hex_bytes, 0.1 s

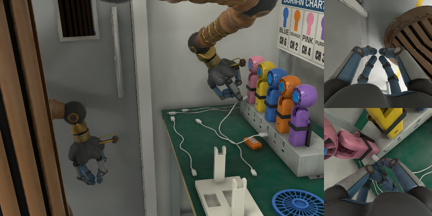R 294 484 1273, 59 80 8, -80 60 -11, 0, tips 0 34 115, 7 3 177, 0 -7 139, -8 3 177. L -276 716 1075, 13 99 9, 82 -6 -57, 16, tips 0 18 179, 18 0 178, 0 -18 179, -17 0 178. Base. Camera 1386, -1 38 93, 100 4 0

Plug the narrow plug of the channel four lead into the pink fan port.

8017E280E800800800FFF8008008007EF7EC7F2800800800800800800800800800800800800EB5800800800800800800800800800800800800800800800
